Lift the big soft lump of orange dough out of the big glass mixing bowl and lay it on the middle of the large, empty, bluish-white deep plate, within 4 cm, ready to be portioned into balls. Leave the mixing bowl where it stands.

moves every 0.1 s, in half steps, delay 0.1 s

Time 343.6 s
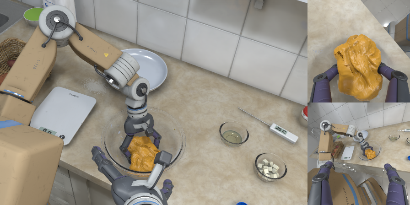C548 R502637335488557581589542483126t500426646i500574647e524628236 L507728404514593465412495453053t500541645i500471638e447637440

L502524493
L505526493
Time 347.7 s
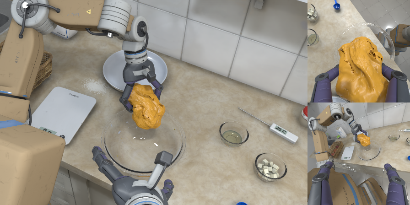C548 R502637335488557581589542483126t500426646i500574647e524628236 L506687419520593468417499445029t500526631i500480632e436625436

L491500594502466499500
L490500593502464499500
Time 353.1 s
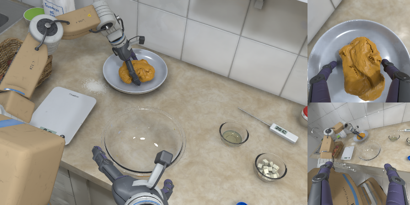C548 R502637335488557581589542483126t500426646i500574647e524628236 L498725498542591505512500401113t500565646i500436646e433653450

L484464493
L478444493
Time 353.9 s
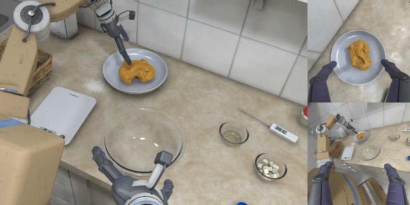C548 R502637335488557581589542483126t500426646i500574647e524628236 L489697496542590505512500401112t500564646i500436646e428640447

L493484495
hold
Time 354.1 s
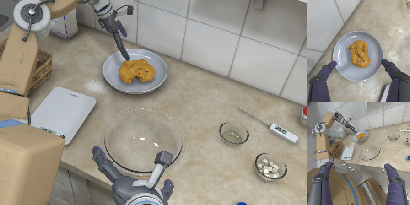C548 R502637335488557581589542483126t500426646i500574647e524628236 L488694496542591505512500401112t500564646i500436646e429637445

hold
hold
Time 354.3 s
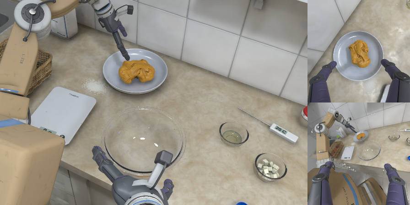C548 R502637335488557581589542483126t500426646i500574647e524628236 L488694496542591505512500401112t500564646i500436646e430637445

hold
hold
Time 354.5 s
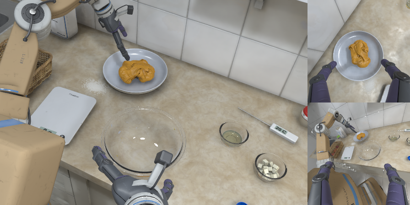C548 R502637335488557581589542483126t500426646i500574647e524628236 L488694496542591505512500401112t500564646i500436646e430637445

hold
hold
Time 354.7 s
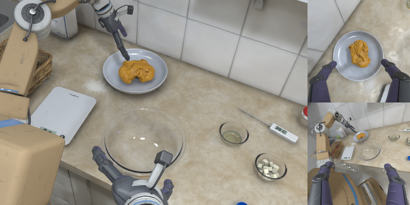C548 R502637335488557581589542483126t500426646i500574647e524628236 L488694496542591505512500401112t500564646i500436646e430637445

hold
hold
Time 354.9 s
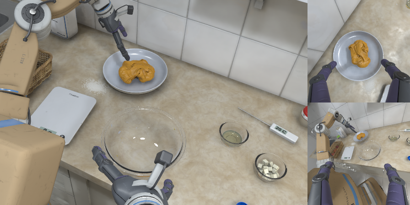C548 R502637335488557581589542483126t500426646i500574647e524628236 L488694496542591505512500401112t500564646i500436646e430637445

done
